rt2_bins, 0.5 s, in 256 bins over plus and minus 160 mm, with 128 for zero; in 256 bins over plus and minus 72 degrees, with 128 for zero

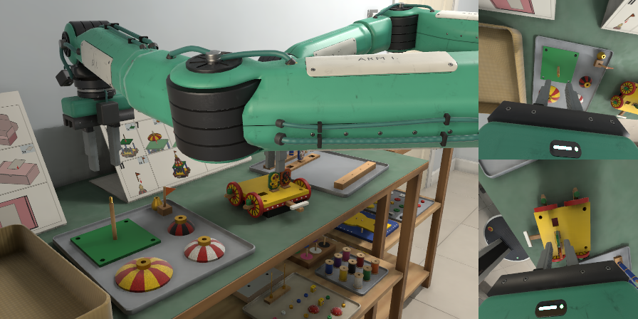R 605 35 102, 0 0 -100, 95 -31 0, 24. L 770 358 169, 0 0 -100, -19 -98 0, 30. Base. Camera 129 815 436, 56 -76 -33, -81 -59 0

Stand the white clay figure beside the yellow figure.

0 147 63 156 128 128 136 200 128 128 128 128 128 128 185 128 128 128
